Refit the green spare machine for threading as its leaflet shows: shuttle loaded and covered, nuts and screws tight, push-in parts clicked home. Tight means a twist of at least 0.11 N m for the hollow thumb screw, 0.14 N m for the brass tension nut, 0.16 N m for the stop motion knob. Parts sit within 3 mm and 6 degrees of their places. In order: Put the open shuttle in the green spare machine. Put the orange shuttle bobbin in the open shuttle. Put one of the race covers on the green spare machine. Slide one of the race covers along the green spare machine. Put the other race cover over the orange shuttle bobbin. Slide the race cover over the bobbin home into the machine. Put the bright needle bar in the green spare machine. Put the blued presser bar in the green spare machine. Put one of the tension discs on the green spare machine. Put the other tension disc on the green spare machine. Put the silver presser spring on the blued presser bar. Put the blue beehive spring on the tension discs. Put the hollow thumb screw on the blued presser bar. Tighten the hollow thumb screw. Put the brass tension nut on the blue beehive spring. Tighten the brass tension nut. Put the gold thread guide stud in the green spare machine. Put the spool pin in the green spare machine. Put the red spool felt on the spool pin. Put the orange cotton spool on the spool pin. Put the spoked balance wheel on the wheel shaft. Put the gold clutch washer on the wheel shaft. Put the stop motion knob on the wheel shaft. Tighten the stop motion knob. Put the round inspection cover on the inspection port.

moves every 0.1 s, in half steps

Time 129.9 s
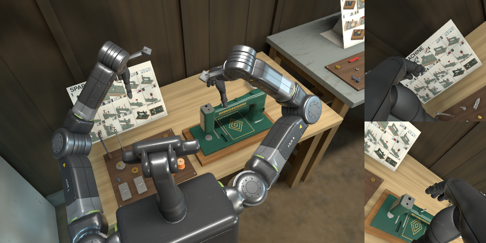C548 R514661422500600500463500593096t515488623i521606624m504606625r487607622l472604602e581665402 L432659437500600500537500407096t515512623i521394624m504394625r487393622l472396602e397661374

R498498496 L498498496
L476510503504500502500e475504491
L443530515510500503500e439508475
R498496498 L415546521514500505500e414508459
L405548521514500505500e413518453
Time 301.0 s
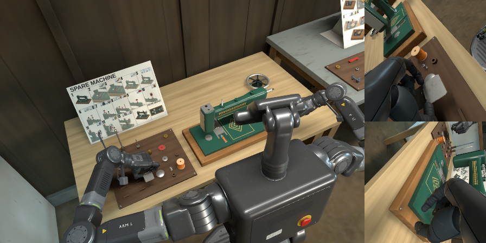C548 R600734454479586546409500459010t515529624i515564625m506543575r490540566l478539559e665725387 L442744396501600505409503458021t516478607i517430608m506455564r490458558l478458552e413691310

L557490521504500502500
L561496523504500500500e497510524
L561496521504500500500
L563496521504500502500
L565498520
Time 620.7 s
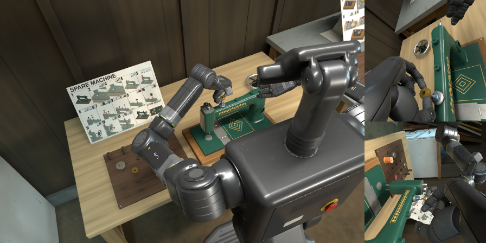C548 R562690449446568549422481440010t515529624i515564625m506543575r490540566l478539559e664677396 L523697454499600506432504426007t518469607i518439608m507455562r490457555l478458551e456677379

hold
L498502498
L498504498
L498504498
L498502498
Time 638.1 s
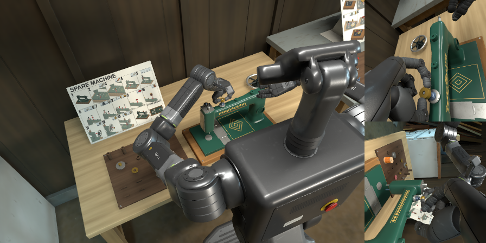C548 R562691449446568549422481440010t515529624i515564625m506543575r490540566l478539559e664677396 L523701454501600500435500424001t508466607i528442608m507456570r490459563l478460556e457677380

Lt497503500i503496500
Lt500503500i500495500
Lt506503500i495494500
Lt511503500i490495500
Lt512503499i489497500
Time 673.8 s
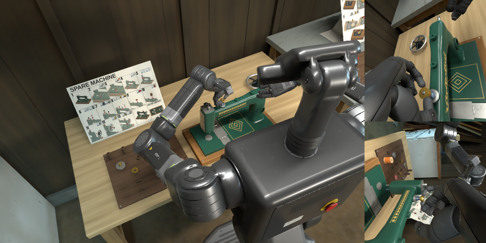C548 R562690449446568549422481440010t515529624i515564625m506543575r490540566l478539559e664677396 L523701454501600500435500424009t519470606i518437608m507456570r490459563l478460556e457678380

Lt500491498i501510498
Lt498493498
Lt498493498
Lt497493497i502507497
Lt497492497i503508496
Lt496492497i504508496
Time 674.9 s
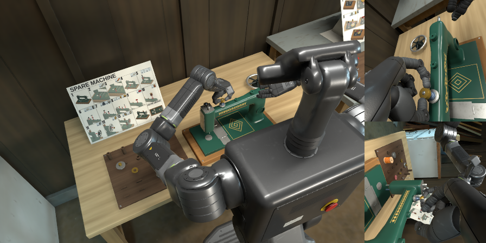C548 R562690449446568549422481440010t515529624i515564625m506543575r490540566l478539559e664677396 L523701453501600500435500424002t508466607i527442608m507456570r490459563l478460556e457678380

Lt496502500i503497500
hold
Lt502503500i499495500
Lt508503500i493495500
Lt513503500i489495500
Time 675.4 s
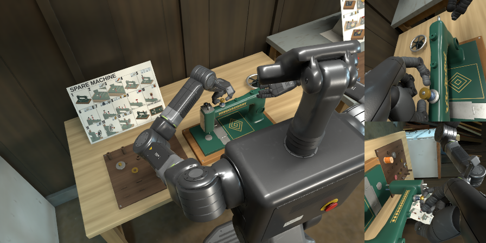C548 R562691449446568549422481440010t515529624i515564625m506543575r490540566l478539559e664677396 L523701454501600500435500424008t508469607i527437608m507456570r490459563l478460556e457678380

Lt511502500i491498500
Lt507499499i495502499
Lt502495498i499507498
Lt500491497i501510497
Lt499492498i502509498
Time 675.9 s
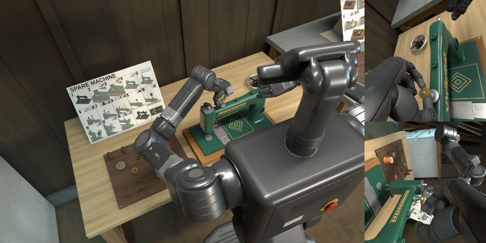C548 R562690449446568549422481440010t515529624i515564625m506543575r490540566l478539559e664677396 L523701453501600500435500424007t519469606i518439607m507456570r490459563l478460556e457678380

Lt498493498
Li502507497
Lt497492497i502507497
Lt497492497i503508497
Lt496491497i503508497
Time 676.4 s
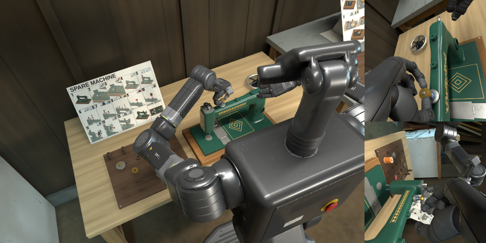C548 R562690449446568549422481440010t515529624i515564625m506543575r490540566l478539559e664677396 L523701453501600500435500424006t515468607i521439608m507456570r490459563l478460556e457677380

Lt497490497i503509497
Lt498490497
Lt499490497
Lt497498499i502501499
Lt496501499i503498499
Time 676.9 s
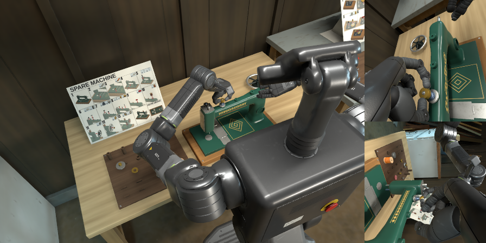C548 R562690449446568549422481440010t515529624i515564625m506543575r490540566l478539559e664677396 L523701453501600500435501424002t508466607i526442608m507456570r490459563l478460556e457678380

Lt497502500i504497500
Lt500503500i501496500
L500498498t506503500i495495500
Lt511504500i490495500
Lt512503500i489496500
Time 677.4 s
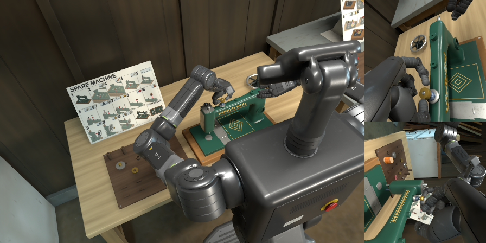C548 R562691449446568549422481440010t515529624i515564625m506543575r490540566l478539559e664677396 L523701454501600500435500424008t509469607i526437608m507456570r490459563l478460556e457678380

Lt508500499i493500500
Lt504496499i498505499
Lt501492498i501509498
Lt500491498i501510498
Lt498493498
Li502507497
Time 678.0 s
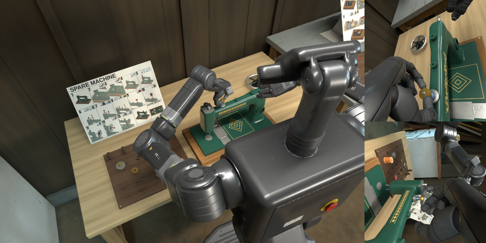C548 R562690449446568549422481440010t515529624i515564625m506543575r490540566l478539559e664677396 L523701454501600500435500424006t518469607i518439608m507456570r490459563l478460556e457678380

Lt497492497
Lt497492497i503508497
Lt496491497i503508497
Lt497490497i504509497
Lt498490497
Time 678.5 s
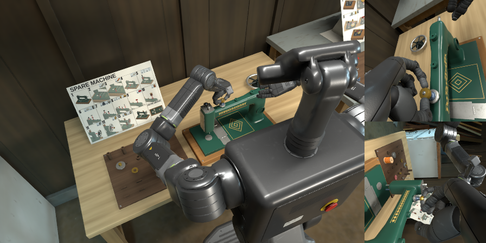C548 R562690449446568549422481440010t515529624i515564625m506543575r490540566l478539559e664677396 L523701454501600500435501424005t511468607i523440609m507456570r490459563l478460556e457678380

Lt499490497
Li499508497
Lt497500499i503500499
Lt497502499i504497499
Li502495500
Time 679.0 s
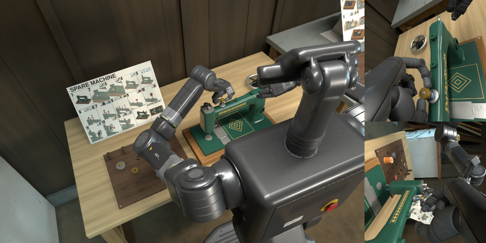C548 R562690449446568549422481440010t515529624i515564625m506543575r490540566l478539559e664677396 L523701453501600500435500424003t506467607i529442608m507456570r490459563l478460556e457678380

Lt503503500i497494501
Lt509504500i492495500
Lt513503500i489496500
Li492499500
L498498498t506498499i496503499
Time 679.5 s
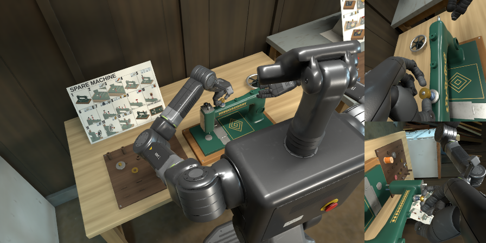C548 R562690449446568549422481440010t515529624i515564625m506543575r490540566l478539559e664677396 L523701454501600500435500424011t517471607i519434608m507456570r490459563l478460556e457678380

Lt502494498i500508498
Lt501491498i501510498
Lt498492498i501508498
hold
Lt497492498i502507497
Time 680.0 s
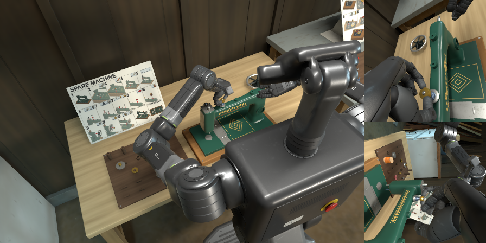C548 R562690449446568549422481440010t515529624i515564625m506543575r490540566l478539559e664677396 L523701454501600500435500424006t518469607i518439608m507456570r490459563l478460556e457678380

Lt497492497i503507497
Lt496492497i503508497
Lt496491497i503508497
Lt497490497i503509497
Lt498490497
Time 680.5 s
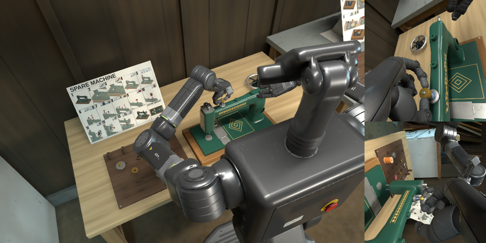C548 R562690449446568549422481440010t515529624i515564625m506543575r490540566l478539559e664677396 L523701454501600500435501424004t511468607i524440609m507456570r490459563l478460556e457678380

Lt500490497
Lt497498499i502501499
Lt496501499i503498499
Lt497502499i504497499
Lt501503500i500495500
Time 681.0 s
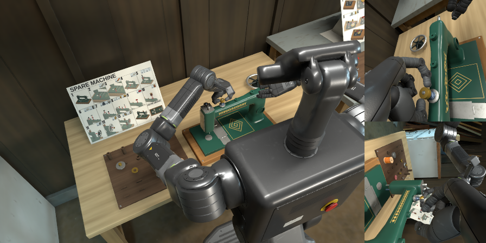C548 R562690449446568549422481440010t515529624i515564625m506543575r490540566l478539559e664677396 L523701454501600500435500424004t505467607i529440608m507456570r490459563l478460556e457678380

Lt507504500i494495500
Lt512504500i489495500
Lt512503500i490497500
Lt507499500i494501500
Lt503495499i499506499
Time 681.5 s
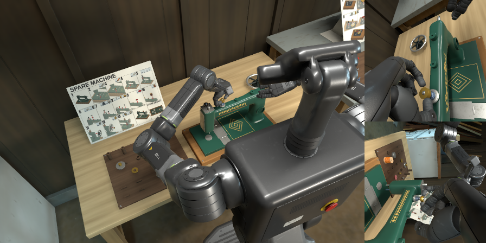C548 R562690449446568549422481440010t515529624i515564625m506543575r490540566l478539559e664677396 L523701454501600500435500424011t518472607i519434608m507456570r490459563l478460556e457678380

Lt501492498i501510498
Lt499492498i502509498
Lt498493498i501507498
hold
Lt497492497i502507497
Lt496492497i503508497
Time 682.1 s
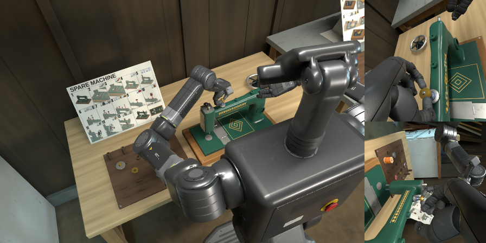C548 R562690449446568549422481440010t515529624i515564625m506543575r490540566l478539559e664677396 L523701454501600500435500424006t517469607i518439608m507456570r490459563l478460556e457678380

Lt496491497i504508497
Lt497490497i503509497
Lt498490497
Lt499490497i500508497
Lt497497499i502502499
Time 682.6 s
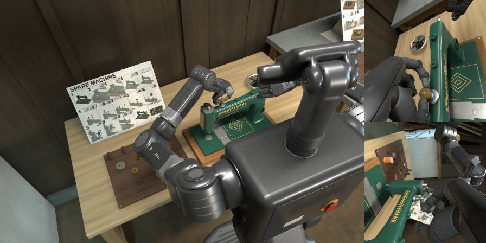C548 R562690449446568549422481440010t515529624i515564625m506543575r490540566l478539559e664677396 L523701453501600500435501424003t509467608i525442609m507456570r490459563l478460556e457678380

Lt497500499i504499499
Lt496502499i504497499
Lt499502499i502496500
Lt504503500i496495501
Lt510503500i490495500
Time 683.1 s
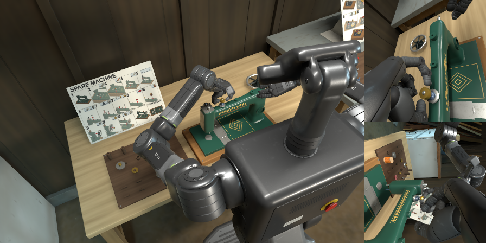C548 R562691449446568549422481440010t515529624i515564625m506543575r490540566l478539559e664677396 L523701454501600500435500424006t506469606i529438608m507456570r490459563l478460556e457678380

Lt513503500i489496500
Lt509501500i492499500
Lt505497499i497504499
Lt501493498i500509498
Lt501491498i502510498
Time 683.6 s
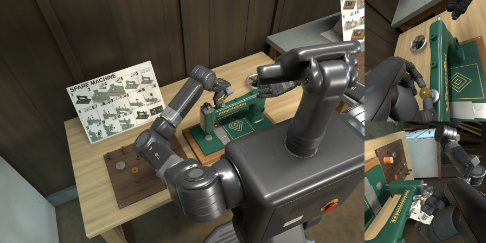C548 R562690449446568549422481440010t515529624i515564625m506543575r490540566l478539559e664677396 L523701454501600500435500424007t519470606i518438607m507456570r490459563l478460556e457678380

Lt498493498i501508498
Lt498493498
Lt497492497i502507496
Lt497492497i503507497
Lt496491497i504508497
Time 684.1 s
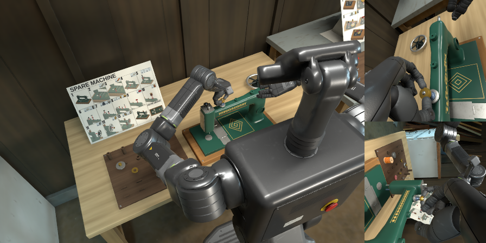C548 R562690449446568549422481440010t515529624i515564625m506543575r490540566l478539559e664677396 L523701454501600500435500424006t516469607i519439608m507456570r490459563l478460556e457678380

Li504508497
Lt497490497i503509497
hold
Lt500490497i499508497
Lt501493498i499505497
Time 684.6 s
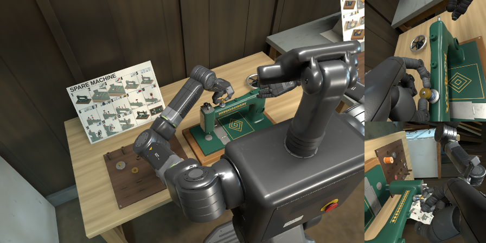C548 R562690449446568549422481440010t515529624i515564625m506543575r490540566l478539559e664677396 L523701454501600500435500424002t509467607i527442609m507456570r490459563l478460556e457678380

Lt498498499i501500499
Lt496502499i503497499
Lt498503499i503496500
Lt503504499i499495500
Lt508504500i493495500
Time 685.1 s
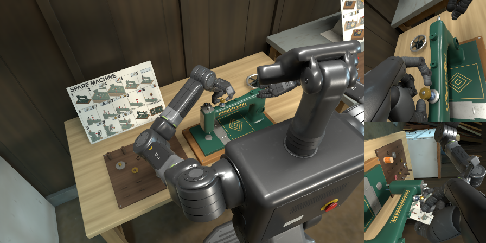C548 R562691449446568549422481440010t515529624i515564625m506543575r490540566l478539559e664677396 L523701454501600500435500424006t506469606i529438608m507456570r490459563l478460556e457678380

Lt511503500i490496500
Lt499500500i501500500
Lt500501500i500499500m500500502r500500501
Lt503502500i496498500m499500505r500501503l500500502
hold
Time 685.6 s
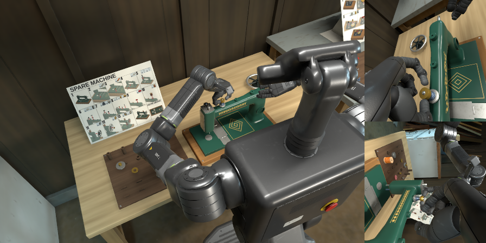C548 R562690449446568549422481440010t515529624i515564625m506543575r490540566l478539559e664677396 L523701454501600500435500424011t513472606i523434608m506456572r490459564l478460556e457678380

Lt505495500i495505500l501501503
Lt502495500i499505500r500500501
Li500505500
Lt500502500i500506500
Lt500500499i500502499m500500499
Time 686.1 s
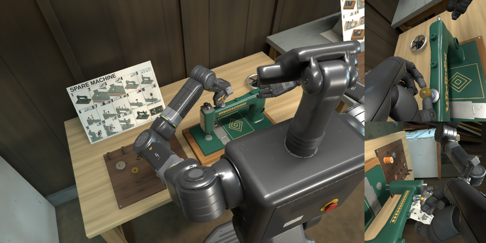C548 R562690449446568549422481440010t515529624i515564625m506543575r490540566l478539559e664677396 L523701454501600500435500424008t517470607i518438608m506456574r490460566l479461559e457678380

Lt500497498i500504497m501500498r500499498l500499499
Lt501495498m501500497r500500497l501500497
Lt500497499i500502499m500500497
Lm500500497r500500497l500500497
Lm500500497r500500497
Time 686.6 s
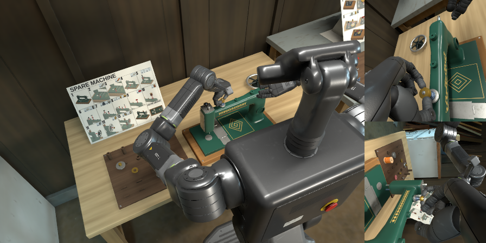C548 R562690449446568549422481440010t515529624i515564625m506543575r490540566l478539559e664677396 L523701454501600500435500424007t517469606i518438608m506456571r490460563l479461556e457678380

Lm500500497l500499498
Lm500500497r500500497l500499498
hold
Lm500500497r500499498
hold
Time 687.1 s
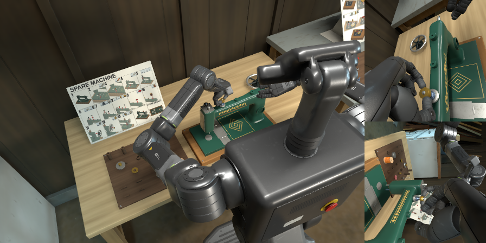C548 R562690449446568549422481440010t515529624i515564625m506543575r490540566l478539559e664677396 L523701454501600500435500424007t517469607i518438608m506456566r490459559l479460553e457678380

Lr500499499l500499499
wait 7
Lt501495498i501504498m500500501r500500501l500500501
Lt500501500i500497500m500500502r500500502l500500502
Lt500503500i500495500m500500503r500501503
Lt501503500m500500503l500501502
Lm500500503r500500502
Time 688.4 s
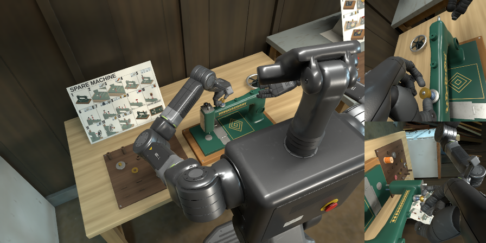C548 R562690449446568549422481440010t515529624i515564625m506543575r490540566l478539559e664677396 L523701454501600500435500424012t518472607i518434608m506456568r490460561l478460555e457678380

Li499499500r500500502l501501502
Lt501499500i499501500m500500502
Lt501497499i500503499r500500502
Lt500494498i501508498
Lt500491498i502511498m500500501l500500501
Lt498491498i501509498
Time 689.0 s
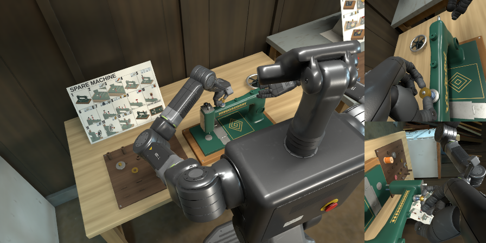C548 R562690449446568549422481440010t515529624i515564625m506543575r490540566l478539559e664677396 L523701454501600500435500424007t519469606i518439607m506456571r490459564l479460557e457678380

hold
Lt497492497i502508497
Lt497491496i503508496m500500501r500500501
Lt497491496i504508496
Lt496490496i503509496
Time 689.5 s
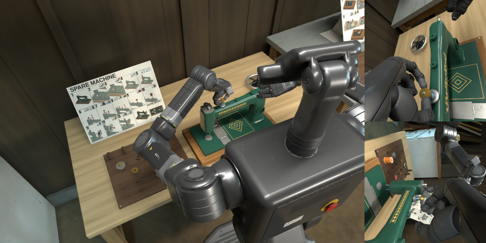C548 R562690449446568549422481440010t515529624i515564625m506543575r490540566l478539559e664677396 L523701453501600500435500424006t515468607i521439608m506456572r490459565l479460557e457678380

Lt497490497i502509497
Lt498489497i501509497
hold
Lt497498500i503501500
Lt496501499i504498499
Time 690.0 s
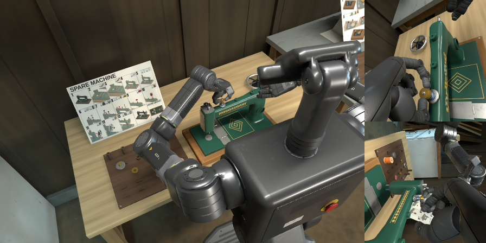C548 R562690449446568549422481440010t515529624i515564625m506543575r490540566l478539559e664677396 L523701453501600500435501424002t508466607i526442608m506456572r490459565l479460557e457678380

Lt495502499i504497500
Lt499502499i501496500l500500501
Lt506503500i495495500
Lt512504500i490495500
Lt512503500i489496500
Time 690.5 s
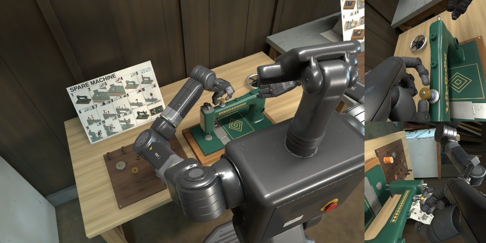C548 R562691449446568549422481440010t515529624i515564625m506543575r490540566l478539559e664677396 L523701454501600500435500424009t511470607i525435608m506456572r490459565l479460558e457678380

Lt508500500i493500500
Lt504496499i498505499
Lt501492498i501510498
Lt500491497i501510497
Lt498492497
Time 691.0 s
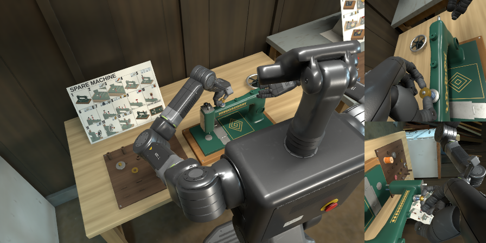C548 R562690449446568549422481440010t515529624i515564625m506543575r490540566l478539559e664677396 L523701454501600500435500424007t519469606i518439608m506456572r490459565l479460558e457678380

Li501507497
Lt497492497i503508497
Lt496491497
Li504508497
Lt496490496i503509496
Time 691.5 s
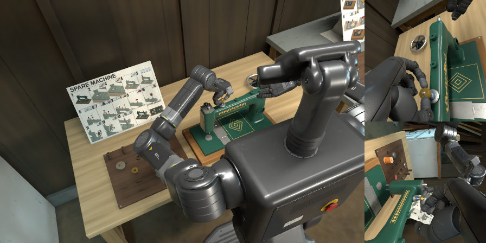C548 R562690449446568549422481440010t515529624i515564625m506543575r490540566l478539559e664677396 L523701454501600500435500424005t514468607i521439609m506456572r490459565l479460558e457678380

Lt497489496
Lt498489497i500509496
Lt499489497
Lt495499500i503500500
Lt494502499i504497500
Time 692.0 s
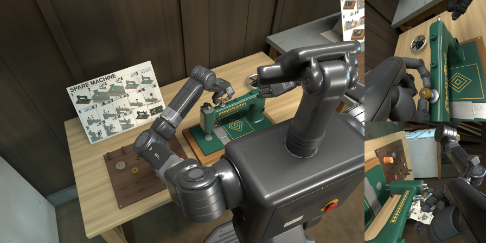C548 R562690449446568549422481440010t515529624i515564625m506543575r490540566l478539559e664677396 L523701453501600500435500424002t507467608i528442608m506456572r490459565l479460558e457678380

Lt497502499i503496500
Lt503503499i498494500
Lt510504500i492495500
Lt512503500i488496500
Lt510501500i491499500
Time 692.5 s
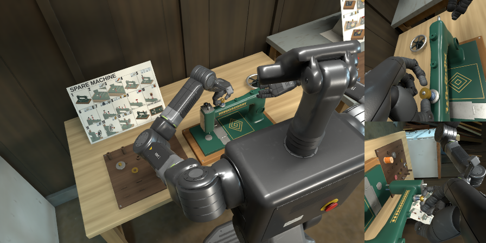C548 R562691449446568549422481440010t515529624i515564625m506543575r490540566l478539559e664677396 L523701454501600500435500424011t515471607i520434608m506456572r490459565l479460558e457678380

Lt506498499i496503499
Lt502493498i500508498
Lt500491497i501511497
Lt498492498
hold
Lt497492497i502508497
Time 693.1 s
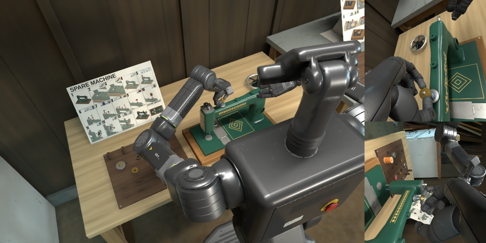C548 R562690449446568549422481440010t515529624i515564625m506543575r490540566l478539559e664677396 L523701454501600500435500424006t518469607i518439608m506456572r490459565l479460558e457678380

Lt497491497i503508497
Lt496491496i504508496
Lt496490496i504509496
Lt496489496
Lt496489497i501509496
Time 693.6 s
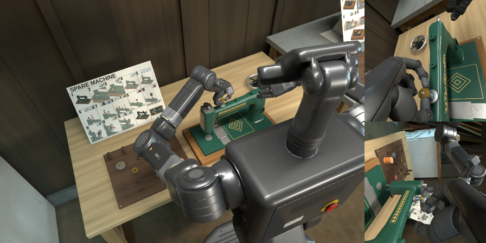C548 R562690449446568550422481440010t515529624i515564625m506543575r490540566l478539559e664677396 L523701453501600500435500424004t514468607i524441608m506456572r490459565l479460558e457678380

L496500502
Lt494498499i503500500
Lt494501499i504496500
hold
Lt500503499i500495500
